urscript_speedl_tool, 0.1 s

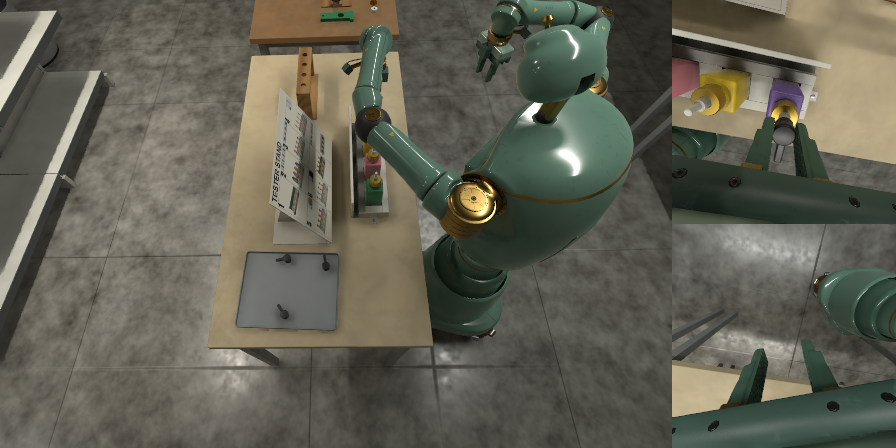R 463 848 982, 0 100 0, 41 0 -91, 40. L 91 883 920, 0 100 0, 2 0 100, 23. Base. Camera 1071, -3 89 45, 100 3 0

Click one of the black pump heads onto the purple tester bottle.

speedl(in_tool([0.000, 0.000, 0.000, 0.00, 0.00, 0.00]), a=5) # right
rq_move(163) # right
speedl(in_tool([0.005, 0.001, -0.021, 0.00, 0.00, 0.00]), a=5) # left
rq_move(224) # left
set_base([0.000, 0.000, 0.00])
